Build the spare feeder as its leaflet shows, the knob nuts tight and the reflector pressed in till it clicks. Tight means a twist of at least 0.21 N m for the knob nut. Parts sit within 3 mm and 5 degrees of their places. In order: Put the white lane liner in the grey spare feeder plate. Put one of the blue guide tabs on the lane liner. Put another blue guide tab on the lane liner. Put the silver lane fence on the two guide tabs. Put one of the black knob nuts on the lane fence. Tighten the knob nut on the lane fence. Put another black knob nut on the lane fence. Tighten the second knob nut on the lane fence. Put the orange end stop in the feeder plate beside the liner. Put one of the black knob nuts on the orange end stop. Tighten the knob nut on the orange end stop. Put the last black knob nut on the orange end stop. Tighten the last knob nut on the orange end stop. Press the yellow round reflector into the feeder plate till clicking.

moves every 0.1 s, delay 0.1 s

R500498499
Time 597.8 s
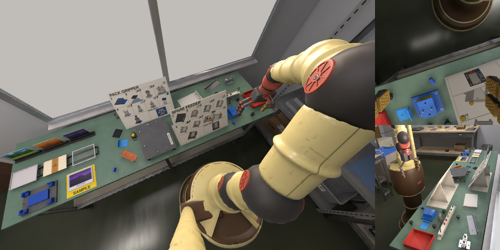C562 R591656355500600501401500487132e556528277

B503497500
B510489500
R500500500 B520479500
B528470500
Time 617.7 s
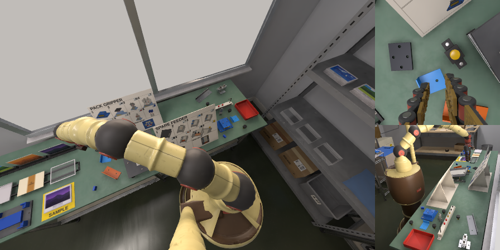C562 R360699312497600502599504489024e452585281

R474509483499482498500
R482516488499484499500
R490521493499487499500
R497524497499493500500
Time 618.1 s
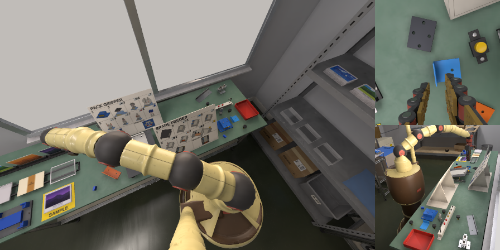C562 R350705307500600500599500514024e446600280

R500523499
R502519499
R502513500
R503507499
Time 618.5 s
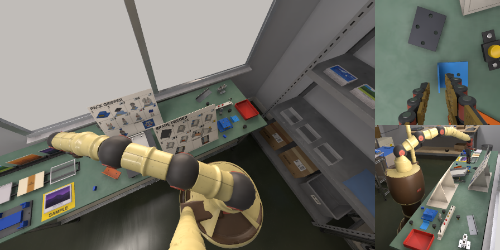C562 R349715306500600499598500518024e444606280

hold
hold
hold
hold
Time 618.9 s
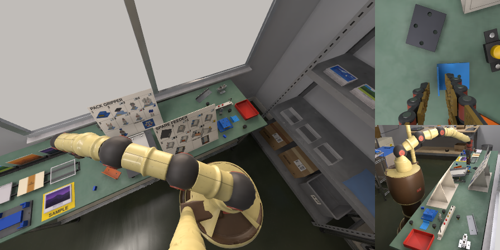C562 R349716306500600499598500517024e444606280

hold
R501501499
R501506499
R501512499
R502516500
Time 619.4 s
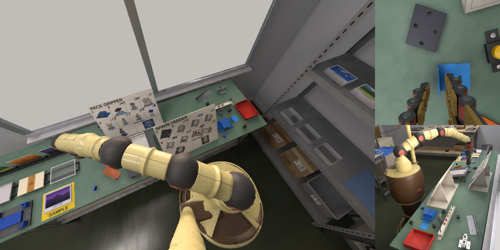C562 R349718306500600499598500517024e443608280

R503517500
R503514500
R502510499
R502506499
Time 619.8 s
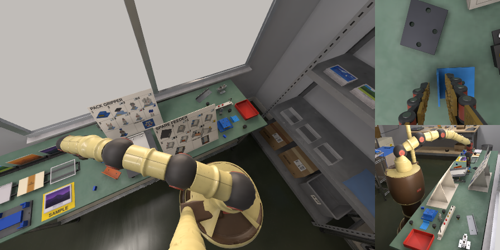C562 R350725306500600499598500517024e443613281

R502502499
hold
hold
R502497499500499500476
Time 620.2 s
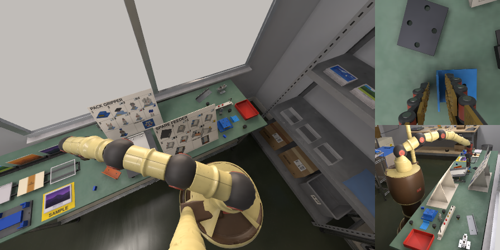C562 R350727306500600499598500517024e443613281

hold
hold
hold
hold
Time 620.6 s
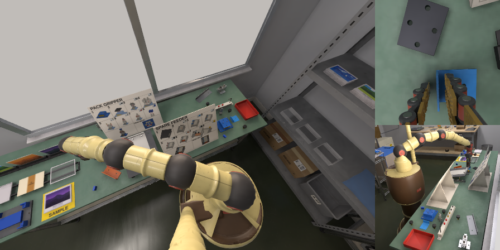C562 R350727306500600499598500518018e443614281

hold
hold
hold
hold
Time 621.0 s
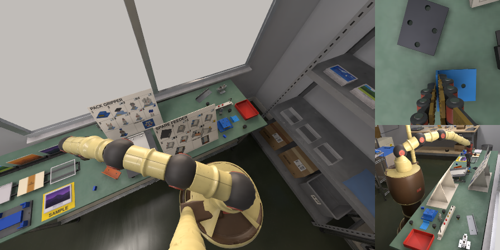C562 R350727306500600499598500518003e443614281

hold
hold
hold
R502490498
R501482498500501500500
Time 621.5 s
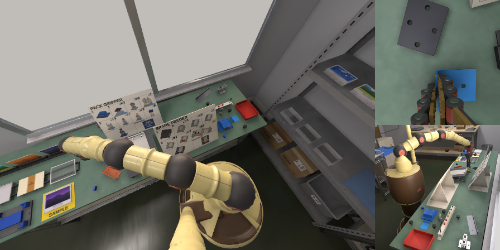C562 R350726306500600499598500518002e443613281

R501476498500503501500
R502477499500507501500
R501477499500512501500
R501479499499517501500
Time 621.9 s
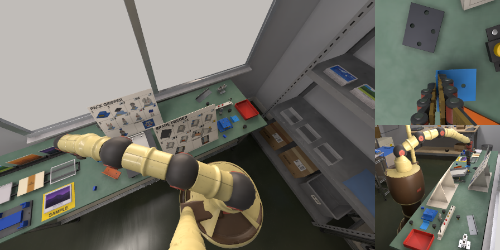C562 R349717306499600499600501508002e444606280

R501481500499519501500
R502482501500519502500
R503481501500519502500
R505481501500519502500
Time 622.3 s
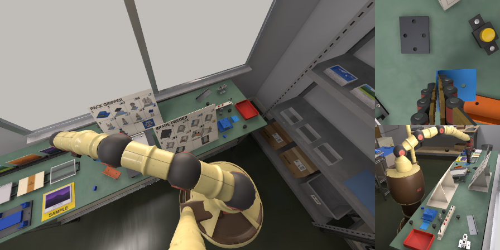C562 R350709307495600499597504477002e446599280

R507481500499519502500
R508482500499519502500
R510483500499519501500
R511485500499519501500
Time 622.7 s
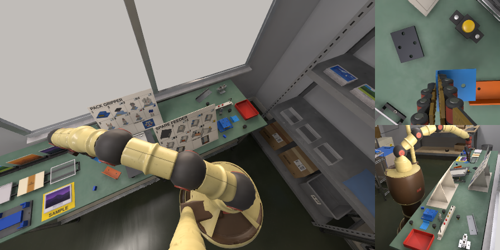C562 R352703307493600499588506454002e450590280

R513487501500519501500
R514488502500519502500
R516491503499519502500
R517492504499519502500
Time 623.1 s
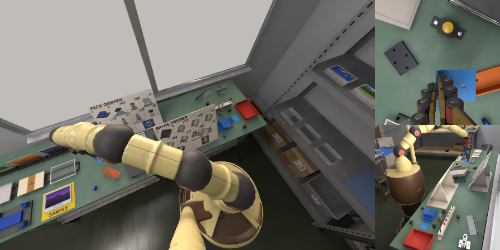C562 R357699308490599501572508431002e454582280

R517493504500519501500
R517494504500519501500
R517494504499519502500
R518496504499519502500
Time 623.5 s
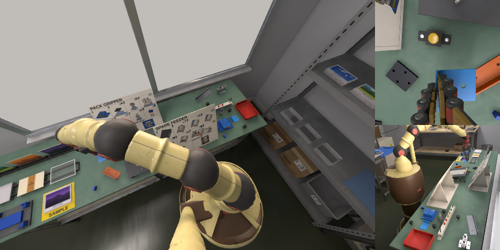C562 R364698310488599503549509413002e459575280

R517496504500519501500
R517497503500519501500
R517497503500519502500
R518496503499519502500
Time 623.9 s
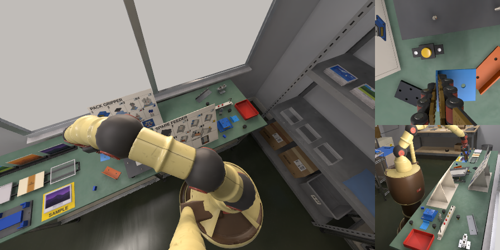C562 R371697312486599507523510403002e463570280

R518497504499519502500
R517498504499520501500
R517497504500520501500
R518496504500519502500
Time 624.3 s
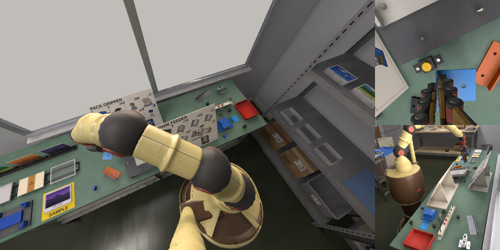C562 R377697314486599509494509401002e467566279

R518496504500519502500
R517496504499519502500
R517497503499519501500
R517498503500519501500
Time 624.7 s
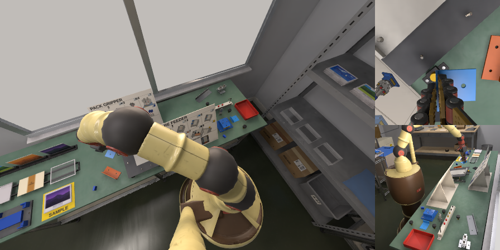C562 R384696316486598512466507406002e471562279

R517497503500519502500
R518496503500519502500
R518496503499519502500
R518496503499519502500
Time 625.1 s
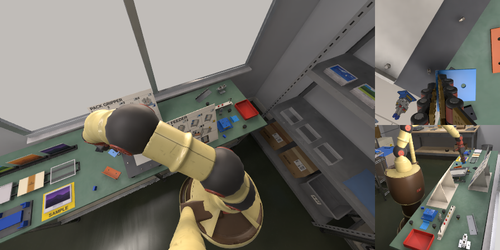C562 R391696318487598515441505419002e475559279

R517496504500519501500
R518497505500519501500
R517497505500519502500
R517497505499519502500
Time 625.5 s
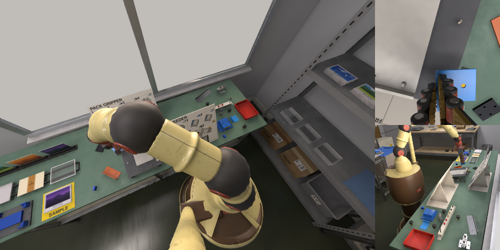C562 R398695320489598518421503439002e478557279

R515499504499517502500
R513502503500515501500
R510506503500511501500
R507509503500507500500
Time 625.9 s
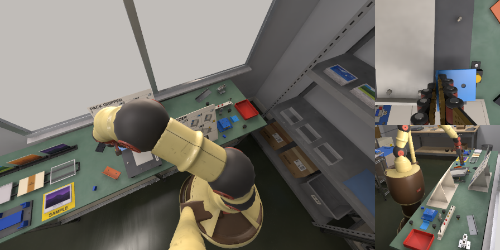C562 R403697322491598519410500457002e479556280

R503511503500503500500
R500511502
hold
R501500499
